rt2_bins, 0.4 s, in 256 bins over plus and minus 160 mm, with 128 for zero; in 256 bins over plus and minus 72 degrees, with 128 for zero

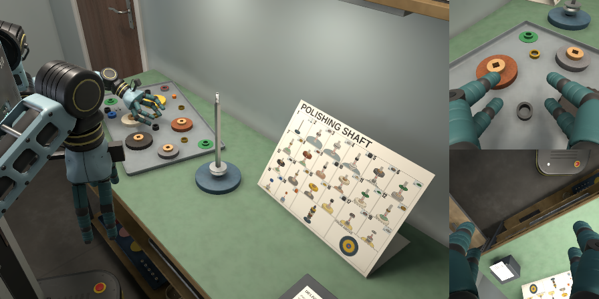R 339 -332 353, 0 0 -100, 0 100 0, 112, tips 19 -66 131, 19 66 131, -19 66 131, -19 -66 131. L 437 413 68, 70 -51 -50, -58 -81 0, 53, tips 19 34 131, 19 -35 131, -19 -35 131, -19 35 131. Base. Camera 453 -816 812, 16 78 -60, 98 -20 0

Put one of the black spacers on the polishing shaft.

0 128 128 128 128 128 128 0 128 128 128 128 128 128 128 128 128 128 128 128 128 127 109 128 128 128 181 128 123 127 128 135 126 128 135 126 128 121 126 128 128 128
